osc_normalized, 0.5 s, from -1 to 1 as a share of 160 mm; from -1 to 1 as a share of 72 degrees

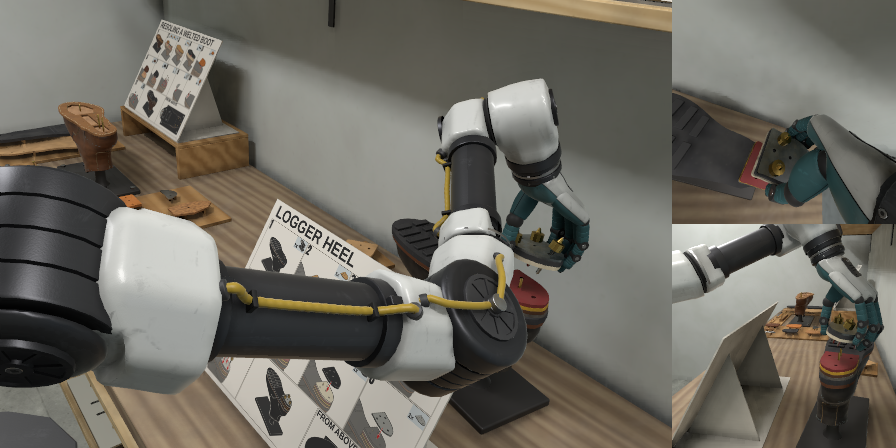R 407 -685 257, 0 18 -98, 22 -96 -18, 59, tips 14 9 124, 22 84 125, 4 81 126, -13 84 122, -28 77 109. Base. Camera -297 -311 658, 89 -13 -44, -12 -99 4

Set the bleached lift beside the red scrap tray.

[-0.022, 0.020, 0.072, -0.127, -0.004, 0.031, 0.09, 0.000, 0.000, 0.000, 0.000, 0.000, 0.000, 0.000, 0.000, 0.000, 0.000, 0.000, 0.000, 0.000, 0.000, 0.000, 0.000, 0.000, 0.000]
